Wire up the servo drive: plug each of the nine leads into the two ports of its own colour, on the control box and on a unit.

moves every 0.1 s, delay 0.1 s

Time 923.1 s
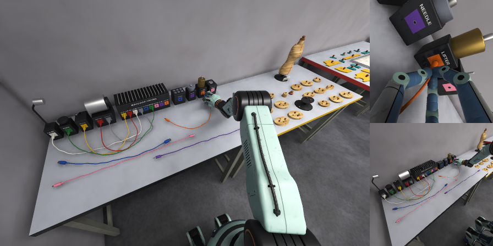C548 R538656459460527588570447548001t500493646i508505647m493506646e555578343

R497501502502500501500
R497500502503500501500
R498500502503500501500
R498501503
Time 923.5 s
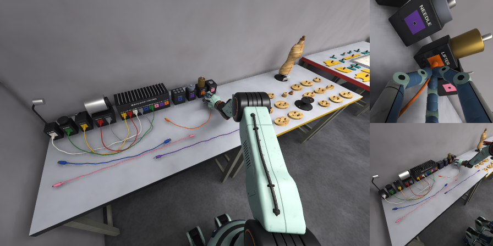C548 R538656459460523589571447546001t500493646i508505647m493506646e555579343

Rt500498501m500496501
Rt500497502m500494501
Rt500496502m500492501
Rm501491499
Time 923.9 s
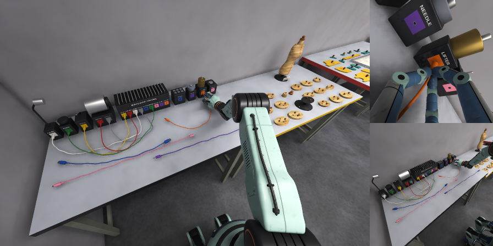C548 R538656459460522589571447545003t500491647i508505647m492505648e555580344

Rt500502499m502492497
Rt500506497m504494495
hold
R498499501
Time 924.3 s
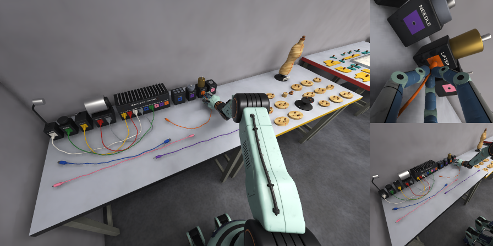C548 R538656459460522589571447545004t500489648i507504647m491503648e555580344

Rt500504498m502501499
Rt500506498i500498500m504502499
R500500501t500508497m506501498
R500501502t500509496i500497500m507500497
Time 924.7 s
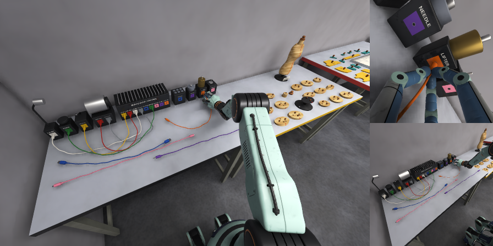C548 R538656459460522589571447545003t500490647i507505647m491505647e555580343

Rt500509496i499496500m508497497
Rt500509496i499495500m509495496
hold
R498500503
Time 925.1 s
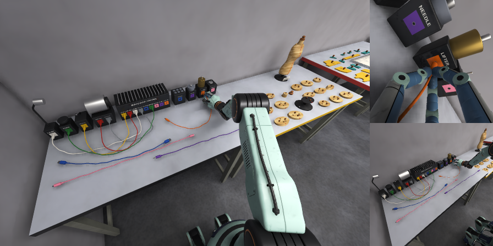C548 R538656459460522589571447545002t500492647i507505647m492507648e555580344

R497500503
R497499503t500500499i500500499m501497499
Rt500500498i500499498m502495497
R498499503i500499497m502493496
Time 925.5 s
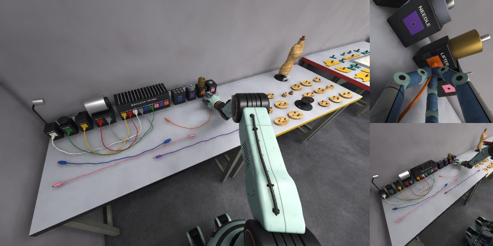C548 R538656459460522589572447545002t500492647i507504647m492506648e555580344

R499499502t500503497m504492495
R500499502t500505497i500500499m505491495
Rt500507497i499500501m507492496
R500500501
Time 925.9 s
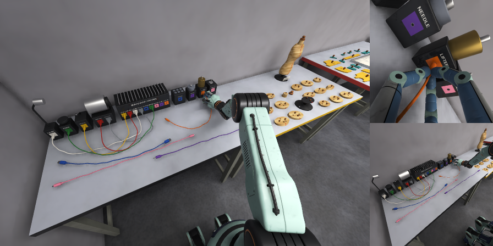C548 R538656459460522589571447545003t500490646i507503645m492504646e555580343

R500501501
R499502501t500503500i500501501m502501500
Rt500505500i500502502m503501500
R498500501t500508500i499503503m504501500
